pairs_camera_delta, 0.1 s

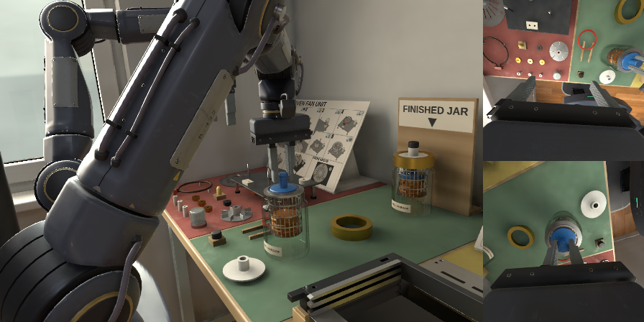R 84 30 707, 9 97 23, -98 12 -15, 20. L -50 -106 865, 9 97 23, 42 17 -89, 110. Camera 368, -9 -97 -23

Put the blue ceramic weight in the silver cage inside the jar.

R: position x=+2 y=+24 z=+5 grip=-8 | L: rotation rx=+0.1 ry=+0.0 rz=+0.0
